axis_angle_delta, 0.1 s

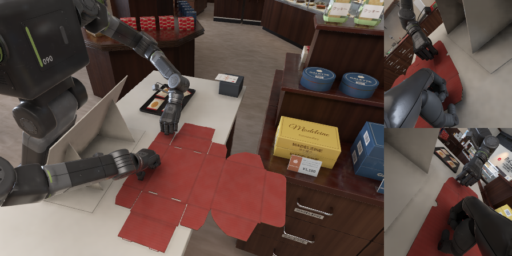R 344 -42 801, 5 17 -98, 3 98 17, 0, tips 18 25 105, 20 34 76, 6 43 74, -10 40 66, -21 39 60. L 342 163 812, 1 -8 -100, 2 100 -8, 3, tips 18 -21 108, 19 -34 76, 6 -44 74, -10 -40 66, -22 -39 59. Base. Camera 667 -560 1470, -22 75 -62, 96 29 1

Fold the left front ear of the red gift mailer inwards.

right position: -0.4 0.2 -1.3; rotation: 0.96 0.16 0.25 2.0; thumb: -0.2 -0.1 0.1; index: 0.0 0.0 0.1; middle: 0.0 0.0 0.0; ring: 0.0 0.0 -0.1; little: 0.0 0.0 0.0
left position: 0.0 -1.0 1.6; rotation: -1.00 0.07 -0.05 4.4; gripper: 0.0; thumb: 0.0 -0.3 -0.2; index: 0.0 0.0 0.0; middle: 0.0 0.0 0.0; ring: -0.1 0.0 0.0; little: 0.0 0.0 0.0
base: 0.0 0.0 0.0
